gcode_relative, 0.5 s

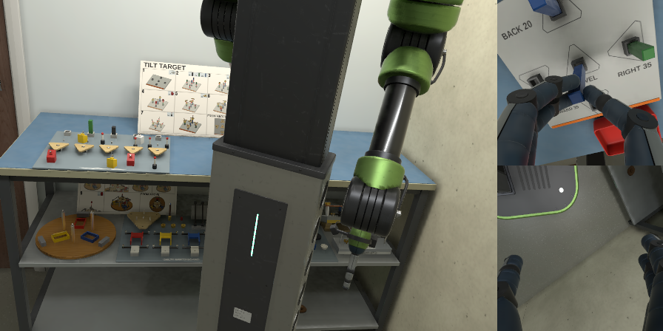R 129 -221 758, 20 0 -98, 98 0 20, 126, tips 0 -75 146, 12 74 147, -12 74 147. L 666 172 968, -3 3 -100, 2 -100 -4, 5, tips 0 12 144, 12 -9 146, -12 -12 147. Base. Camera -948 -214 1509, 86 28 -42, 36 -93 12

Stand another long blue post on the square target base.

T2 G91 G1 X0.5 Y0.4 Z-2.5 A0.5 B0.3 C-0.3 S0.0
